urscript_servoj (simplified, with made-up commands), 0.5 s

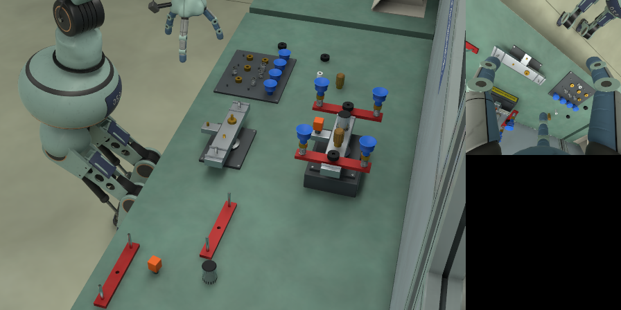R joints 33 6 84 5 82 -124, 379 -232 303, 0 0 -100, 0 100 0, 142, tips 0 -82 147, 71 41 147, -71 41 147. Torso joints 230. Base. Camera 779 -1682 1230, -15 73 -66, 98 19 -1
servoj([0.5840, 0.0992, 1.4741, 0.0931, 1.4263, -2.1615])
rq_move(0)
set_thumb([0.000, -0.082, 0.147])
set_index([0.071, 0.041, 0.147])
set_middle([-0.071, 0.041, 0.147])
set_torso([0.230])
set_base([0.000, 0.000, 0.0000])

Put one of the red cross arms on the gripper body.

servoj([0.5849, 0.0986, 1.4748, 0.0929, 1.4268, -2.1624])
set_base([0.096, -0.081, -0.0620])
